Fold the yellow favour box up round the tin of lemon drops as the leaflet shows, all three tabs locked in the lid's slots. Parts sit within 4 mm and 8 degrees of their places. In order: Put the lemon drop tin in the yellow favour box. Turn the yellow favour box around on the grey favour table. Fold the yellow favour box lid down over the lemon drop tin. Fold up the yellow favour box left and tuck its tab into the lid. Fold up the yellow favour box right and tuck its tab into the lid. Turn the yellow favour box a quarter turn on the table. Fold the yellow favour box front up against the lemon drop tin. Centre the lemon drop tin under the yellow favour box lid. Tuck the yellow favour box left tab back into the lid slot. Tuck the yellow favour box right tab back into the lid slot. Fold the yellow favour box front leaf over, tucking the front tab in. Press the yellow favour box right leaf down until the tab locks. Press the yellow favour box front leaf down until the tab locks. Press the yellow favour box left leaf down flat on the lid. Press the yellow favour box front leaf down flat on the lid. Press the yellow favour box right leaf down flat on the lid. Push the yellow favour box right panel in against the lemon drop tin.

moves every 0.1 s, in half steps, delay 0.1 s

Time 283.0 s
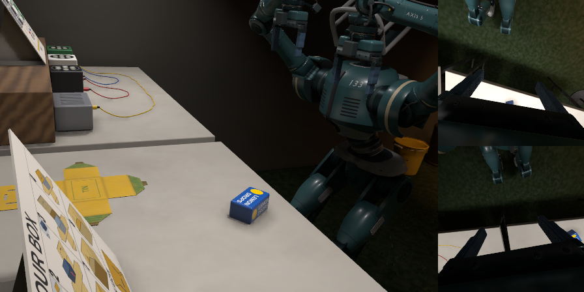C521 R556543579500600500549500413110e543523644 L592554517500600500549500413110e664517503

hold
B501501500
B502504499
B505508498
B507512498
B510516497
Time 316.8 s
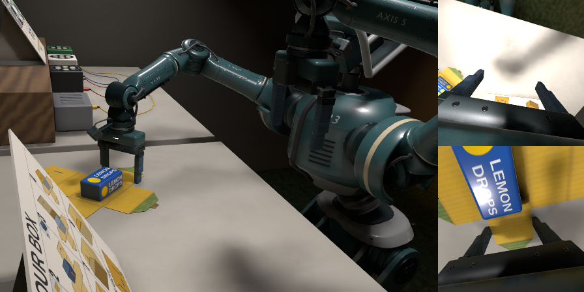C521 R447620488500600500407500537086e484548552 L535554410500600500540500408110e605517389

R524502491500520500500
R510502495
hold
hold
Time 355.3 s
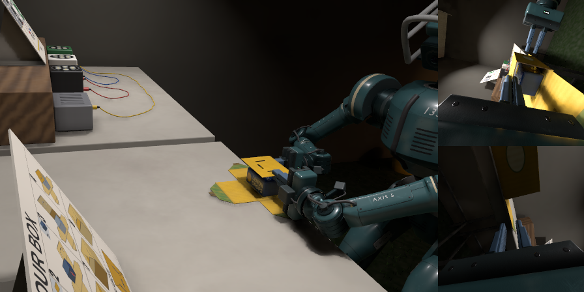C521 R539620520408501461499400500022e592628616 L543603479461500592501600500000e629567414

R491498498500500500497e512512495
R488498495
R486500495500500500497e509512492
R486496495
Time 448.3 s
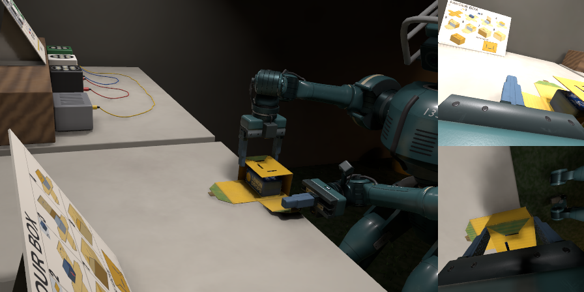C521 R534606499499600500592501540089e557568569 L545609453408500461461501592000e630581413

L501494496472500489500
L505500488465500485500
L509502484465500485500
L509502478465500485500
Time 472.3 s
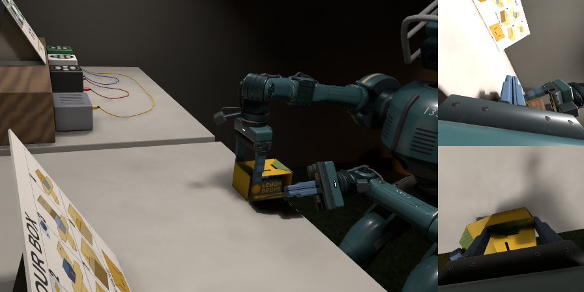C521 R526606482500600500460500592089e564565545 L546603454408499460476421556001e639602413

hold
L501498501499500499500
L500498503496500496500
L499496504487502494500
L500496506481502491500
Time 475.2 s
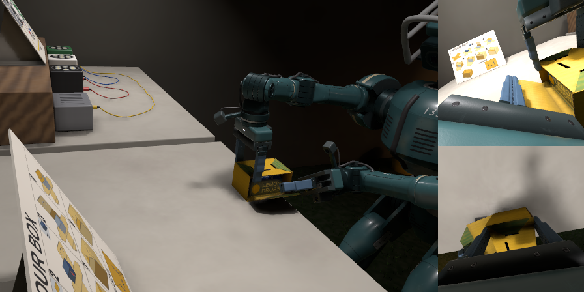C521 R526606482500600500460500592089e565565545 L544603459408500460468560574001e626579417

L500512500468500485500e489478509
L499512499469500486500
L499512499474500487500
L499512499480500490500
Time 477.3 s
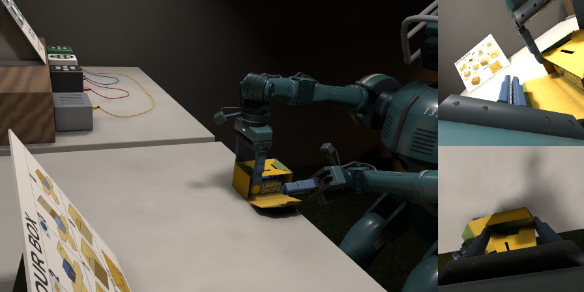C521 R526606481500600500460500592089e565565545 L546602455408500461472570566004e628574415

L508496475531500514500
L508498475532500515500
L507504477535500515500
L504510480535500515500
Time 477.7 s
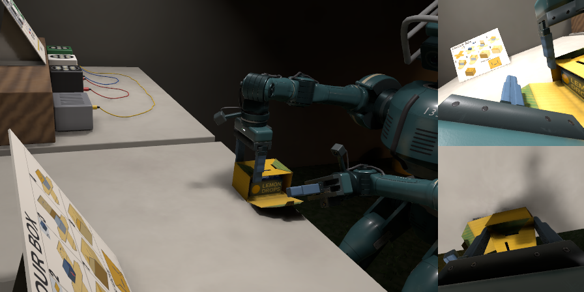C521 R526606481500600500460500592089e565565545 L547602450408500461466552578000e633577411

L505516483533500514500
L502514486529500512500
L501514487523500510500e510512495
L499510492515500508500
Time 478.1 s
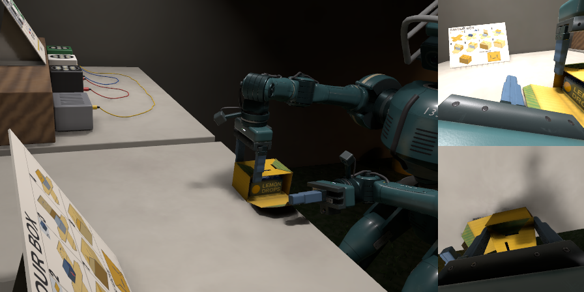C521 R526606481500600500460500592089e565565545 L548605447408500461463530588000e637582409

L500506497509500505500
hold
L500500500
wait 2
L500500500504500501500
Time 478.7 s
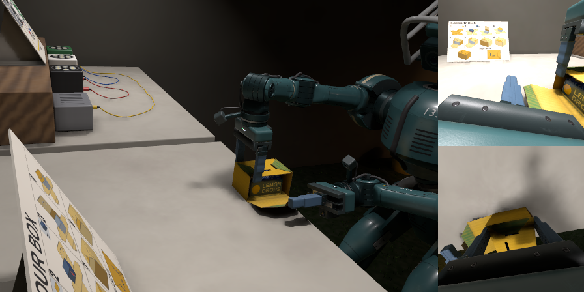C521 R526606481500600500460500592089e565565545 L548606446408500461462524589000e638583408

L500500500510500504500
L501500501517500507500
L501500501525500511500
L501502501531500514500
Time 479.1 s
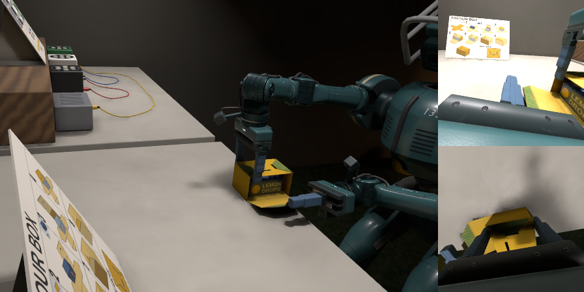C521 R526606481500600500460500592089e565565545 L548606446408500461461514591000e638584408

L501502501535500515500
L501502501535500515500
L500500503535500515500
L499500504536500516500
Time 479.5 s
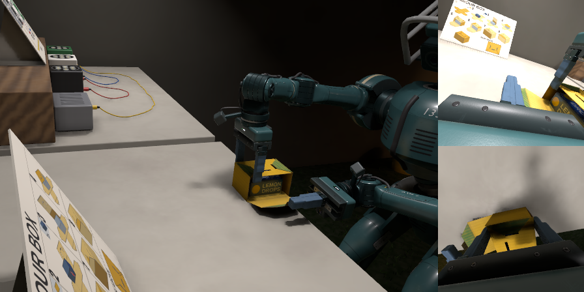C521 R526606481500600500460500592089e565565545 L548606447408500461461487591000e640589408

L500502503536500516500e503514503
L500500503535500515500
L500500503535500515500
L500502503535500515500
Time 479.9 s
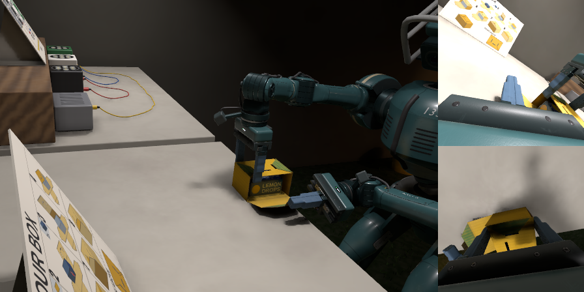C521 R526606481500600500460500592089e565565545 L548606447408500461464460584000e641592408

L500502503535500515500
L499502501535500515500
L497502503535500515500
L498502506535500515500
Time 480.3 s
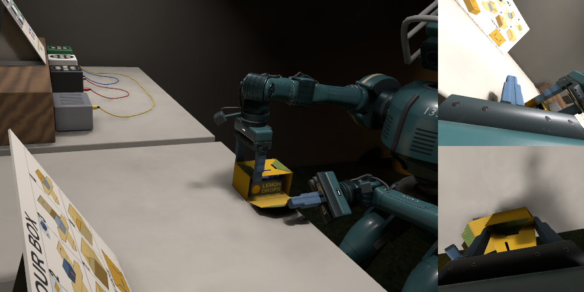C521 R526606481500600500460500592089e565565545 L547607448408500461470434569000e642598409

L498502509532500515500
L498504509522500511500
L499508510512500505500
L499510507
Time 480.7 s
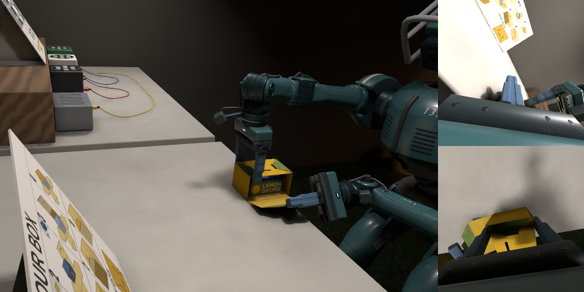C521 R526606481500600500460500592089e565565545 L547607450408500461476421556000e642601411

L500512503
L501514499e500498500
L503514497
L503512497
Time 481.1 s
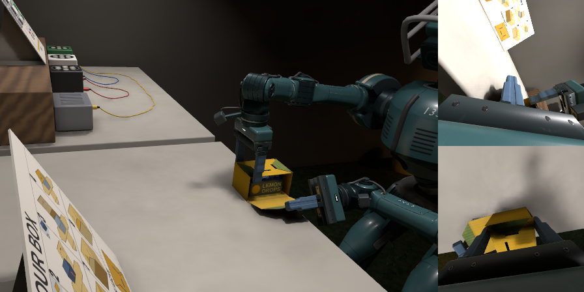C521 R526606481500600500460500592089e565565545 L547610450408500461476421556000e642602411

L501514499499500499500
L499514499
L499514499496500499500
L500512500494500498500
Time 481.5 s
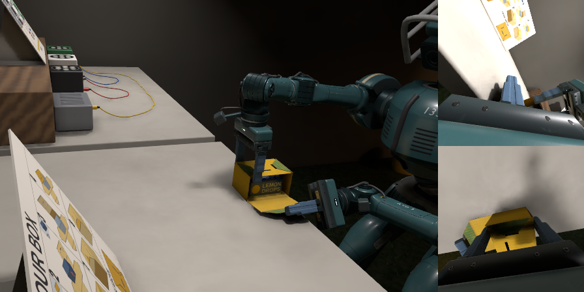C521 R526606481500600500461500592089e565565545 L547613450408500461476422557000e642603411

L499510501493500496500
L498508506490500496500
L498506506487500494500
L498502506481500491500
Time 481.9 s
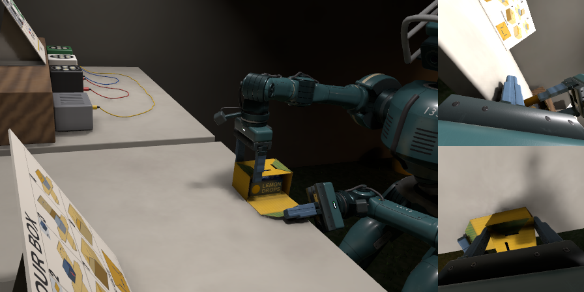C521 R526606481500600500460500592089e565565545 L547615450408500461474426562000e642603412

L496500507477500490500
L495500509471500488500
L495502509468500485500
L496502507465500485500
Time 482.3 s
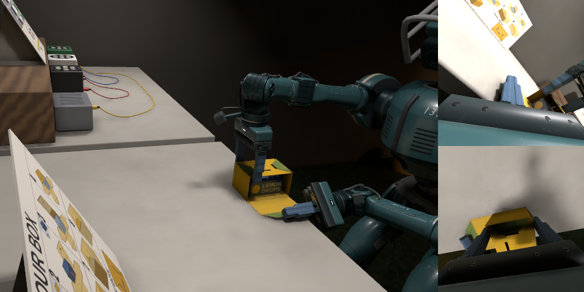C521 R526606482500600500461500592089e565565545 L546615452408500461468441574000e640602412

L498502509465500485500e482480503
L496502507465500485500
L496502507465500485500
L496504507465500485500
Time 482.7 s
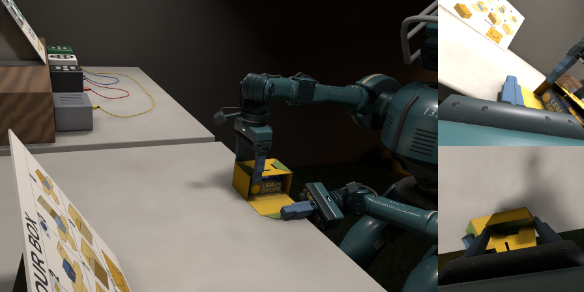C521 R526606482500600500461500592089e565565545 L545615453408500461463465586000e636598413

R500500500 L498504509465500485500
L498504506468500485500
L499506504472500486500
L499504501481500491500
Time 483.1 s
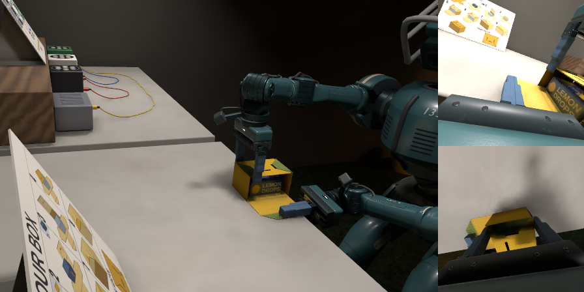C521 R526606482500600500460500592089e565565545 L545616454408500461461491591000e633595414

L499502501488500495500
L499502501494500498500
hold
hold
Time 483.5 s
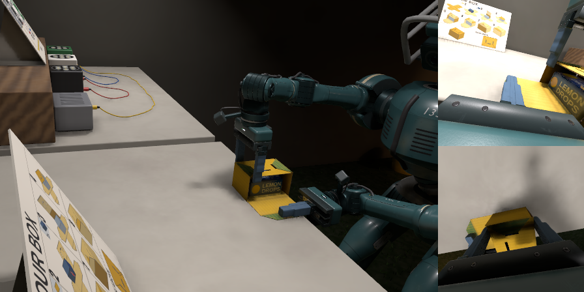C521 R526606482500600500460500592089e565565545 L545617455408500460460500592000e632594415

hold
L500500500
L501498499
L500496497
L501492496
L500490494
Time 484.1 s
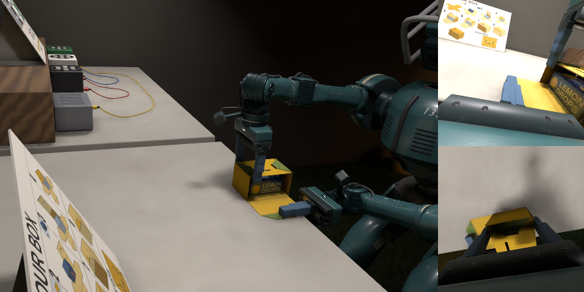C521 R526606482500600500460500592089e565565545 L545616454408500461461499592000e632594415

L501490493
L501490493
L501490496
L501488499
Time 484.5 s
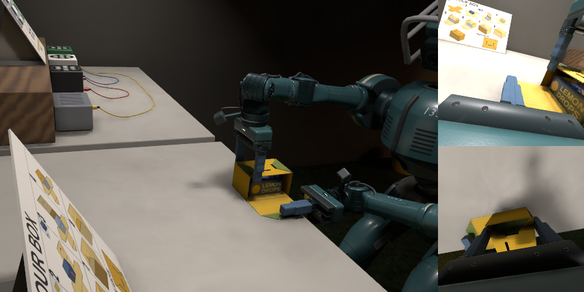C521 R526606482500600500460500592089e565565545 L545614453408500460460499592000e633593413

L501486501
L501484501499500499500
L500482500497500500500e496482499
L499478501496500499500
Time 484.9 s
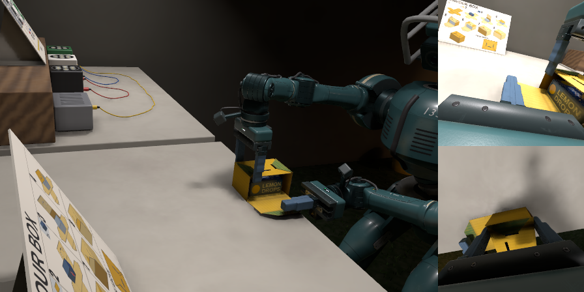C521 R526606482500600500460500592089e565565545 L545611453408500461461500592000e633592413

L497476503493500496500
L500484500483500493500
L504494493471500488500
L508502485465500485500
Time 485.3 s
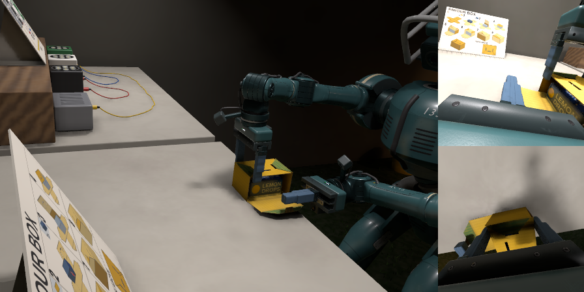C521 R526606482500600500460501592089e565565545 L545607453408500461461514591000e633586412

L510500480465500485500
L511502478465500485500
L510504480465500485500
L505506483464500484500
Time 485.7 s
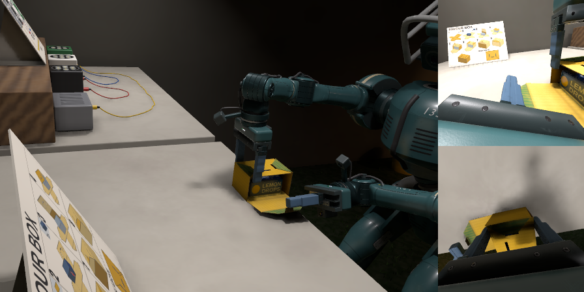C521 R526606482500600500460500592089e565565545 L548608449408500461464540584000e635582410

L501510487464500484500
L499516492465500485500
L501520496467500486500
L503522497471500488500e489488506
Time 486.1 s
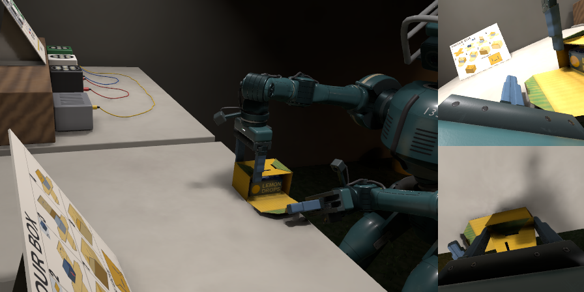C521 R526606482500600500460501592089e565565545 L548610447408500461469561573000e635580410

L503520497477500490500
L501514499485500492500
L500510500493500496500
L500504500496500499500
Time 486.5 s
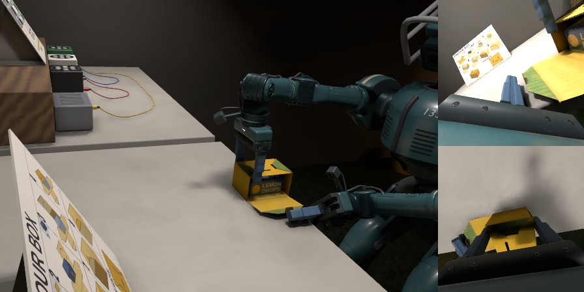C521 R526606482500600500460500592089e565565545 L548614446408500461473573563000e633578411

hold
L500500500
hold
R500500500500500500514
R500500500500500500509
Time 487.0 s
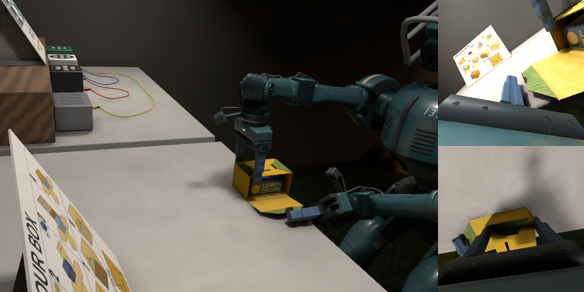C521 R526606482500600500460500592089e565565545 L548614446408500461474574561000e633579411

hold
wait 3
R500498500
R501494499
R500488500
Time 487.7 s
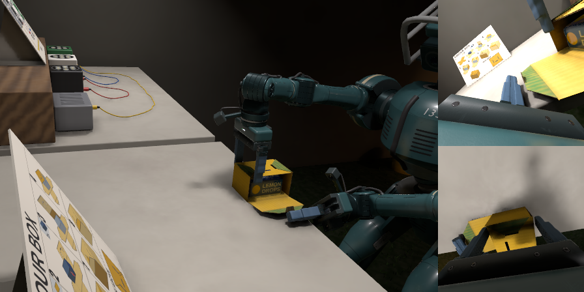C521 R526606482500600500460500592098e565565545 L548614446408500461474574562000e633579411

R501484501500500500497
R502480507
R505480512500500500497
R504484517
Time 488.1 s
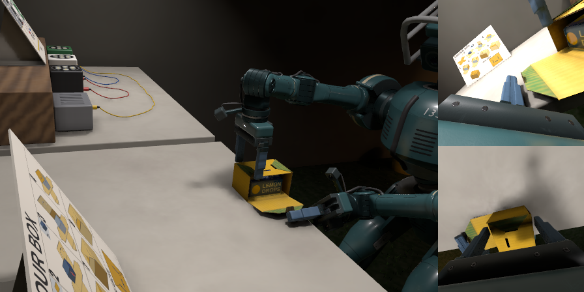C521 R526603482500600500460500592095e565563545 L548614446408500461474574562000e633579411

R505490518500500500497
R505494518
R504498520500500500497e489494528
R506500521
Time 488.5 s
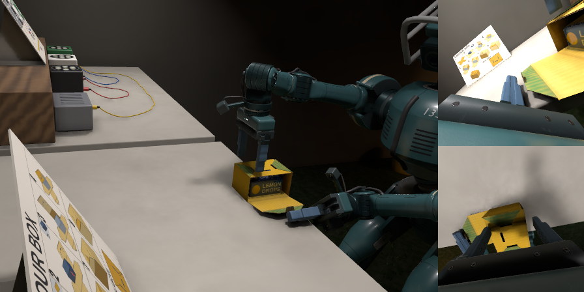C521 R527600486500600499461500592089e563563550 L548614446408500461474574562000e633579411

R506500524500500500497
R506500524
R504500522501500499497
R506500521
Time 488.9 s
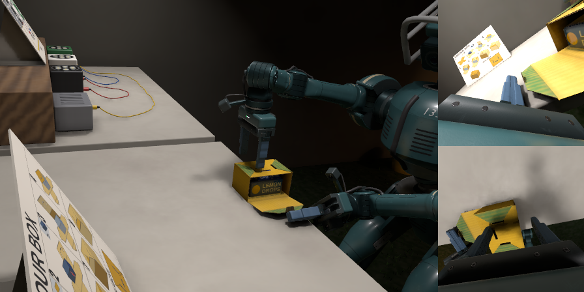C521 R529600491500600499460500592080e560563558 L548614446408500461474574562000e633579411

R506500524500500500497
R509498526
R510500528500500500497
R513504525
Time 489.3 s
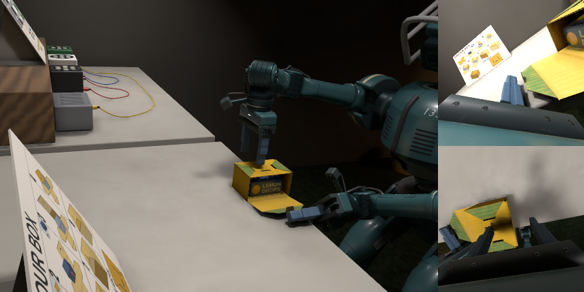C521 R530600495500600500460500592077e559563562 L548614446408500461474574562000e633579411

R513508522500500500497
R511516515
R508524509501500499497
R506524502501500499500
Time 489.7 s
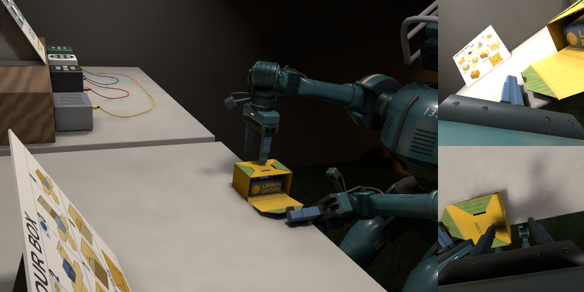C521 R532602500499600499460500592071e557565569 L548614446408500461474574562000e633579411

R503520500500500500497
R501516499500500500500
R500514497501500499497
hold
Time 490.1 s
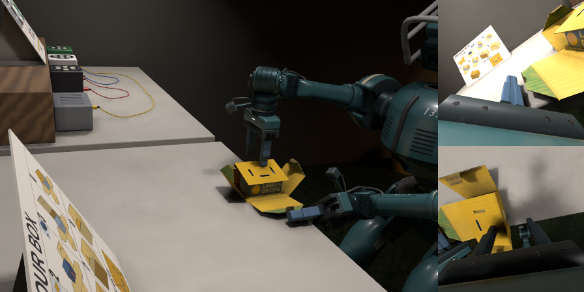C521 R533604500500600499460501592064e557567570 L548614446408500461473574562000e633579411

R500514500503500500497
hold
R499514501503500500497
hold
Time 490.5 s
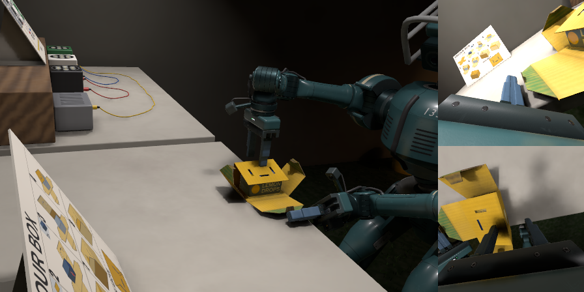C521 R533605499500600498460502592058e557567569 L548614446408500461473574562000e633579411

R499514501503500500497
hold
R499514501504500501497
hold
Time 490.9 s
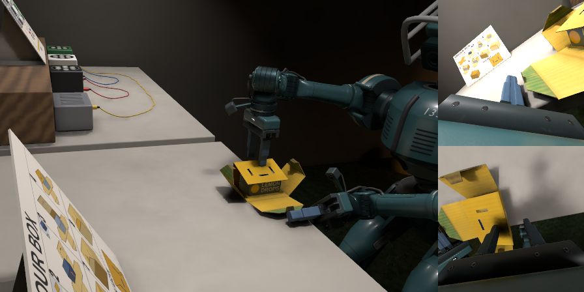C521 R533605499500600498460502592052e557567570 L548614446408500461473574562000e633579411

R499514501503500500497
R499514501503500500500
R500512500503500500497
hold
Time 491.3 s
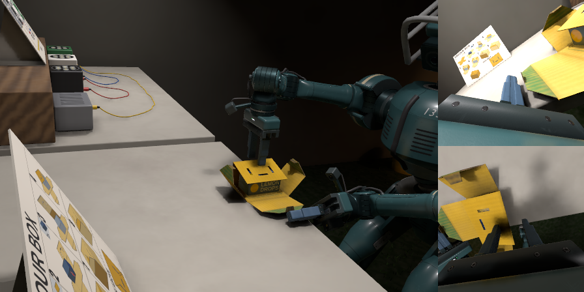C521 R533605500500600498460502592043e557567570 L548614446408500461473574562000e633579411

R500512500503500500497
hold
R500512500503500500497
hold
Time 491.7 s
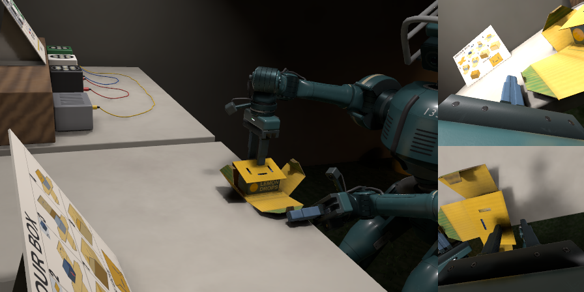C521 R533605500500600498460501592040e557567570 L548614446408500461474574562000e633579411

R500512500503500500497
hold
R499512499503500500497
hold
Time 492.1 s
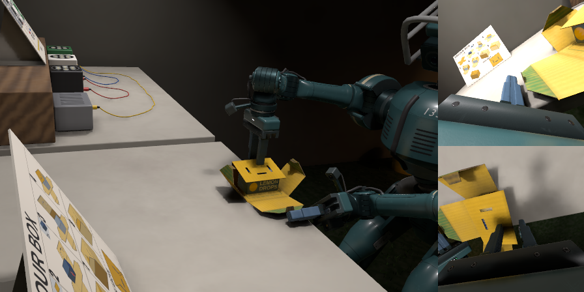C521 R533605500500600499461501592034e557567569 L548614446408500461473574562000e633579411

R500510497500500500497
hold
R500510500500500500497
hold
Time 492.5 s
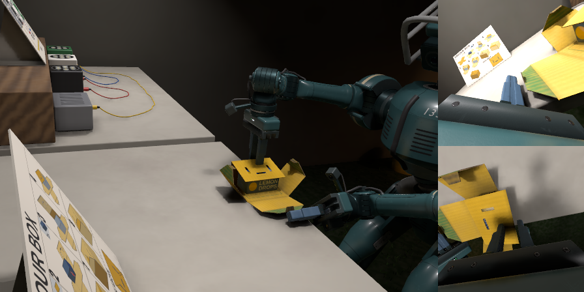C521 R533605500500600499461501592027e557567569 L548614446408500461474574562000e633579411

R500510500503500500497
hold
R500508497503500500497
hold
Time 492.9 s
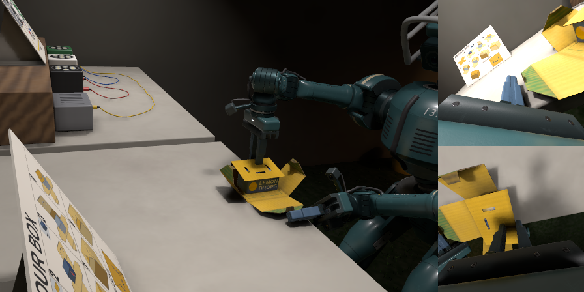C521 R533605500500600499461501592022e557567569 L548614446408500461473574562000e633579411

R499508499500500500500
hold
hold
hold
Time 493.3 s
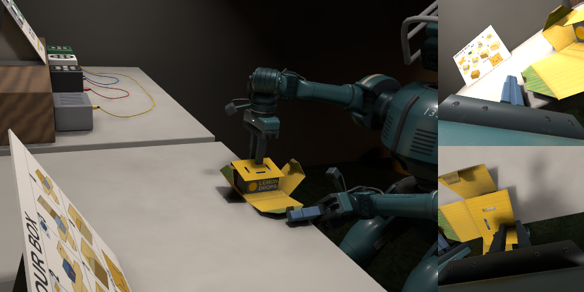C521 R533605500500600499461501592021e557567569 L548614446408500461474574562000e633579411

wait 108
R501506499500500500503 L500498500501500499500
R501502499 L500492500501502499509
L503480500503504497500
R501504499499500499500 L503470500504508496519
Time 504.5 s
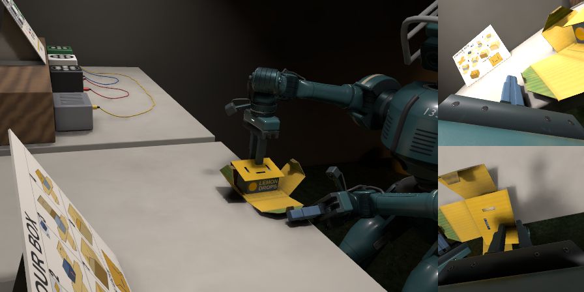C521 R533605500500600499461501592024e557567570 L548613446408501461474574562000e633578411

R503504497494500498500 L501462501507512493500
R503504497491500495503 L500458503509516490515
R503504497487500494500 L499458507510522485500
R502504494485500492503 L501462511513526482517
